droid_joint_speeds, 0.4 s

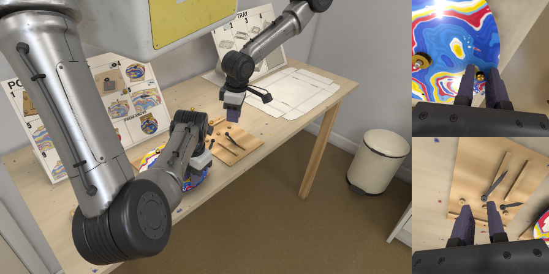R joints -52 54 -47 135 -14 -68 54, -50 -245 93, -1 0 -100, -29 96 0, 22. L joints -39 17 -65 114 -29 -82 -26, -72 15 47, 0 0 -100, -100 5 0, 20. Torso joints 542. Base. Camera -399 448 624, 43 -65 -63, -83 -56 1

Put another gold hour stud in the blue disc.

[0.37, 0.00, 0.11, -0.08, 0.48, -0.05, -0.21, 0.77, -0.10, 0.28, 0.16, 0.44, 0.09, -0.09, 0.04, 0.79, 0.000, 0.000, 0.000, 0.000]
